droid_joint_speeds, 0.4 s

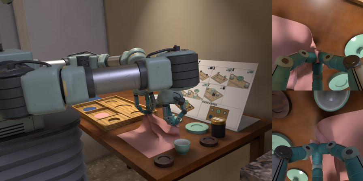R joints 93 27 -95 90 -126 98 79, 574 -122 86, 16 0 -99, -70 71 -11, 0, tips 0 -7 143, 6 5 143, -3 1 142. L joints 85 17 -83 84 -139 111 75, 580 53 87, 16 0 -99, 70 71 11, 1, tips 0 8 144, 7 -5 143, -7 -4 143. Torso joints 305. Base. Camera -22 -787 442, 53 81 -24, 83 -56 -7

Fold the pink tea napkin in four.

[0.01, 0.14, -0.01, 0.56, -0.30, 0.00, 0.46, 0.81, 0.000, 0.000, 0.000, 0.000, 0.000, 0.000, 0.000, 0.000, 0.000, -0.01, 0.13, -0.03, 0.56, -0.23, 0.04, 0.39, 0.80, 0.000, 0.000, 0.000, 0.000, 0.000, 0.000, 0.000, 0.000, 0.000, 0.000, 0.000, 0.000, 0.000]
